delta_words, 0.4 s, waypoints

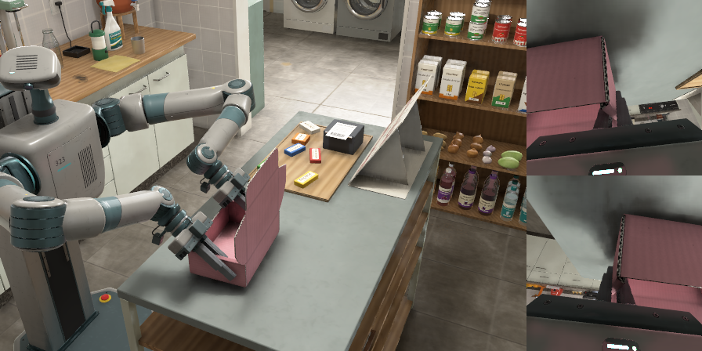R -94 943 1062, 71 64 -29, 38 0 93, 9. L -2 945 1284, 71 64 -28, 37 0 93, 9. Base. Camera 992, -1 52 85, 100 1 0

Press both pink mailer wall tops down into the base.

R left 12 down 1 near 6 cw 4 close 1 L left 5 up 2 near 8 cw 3 close 1 B500500500
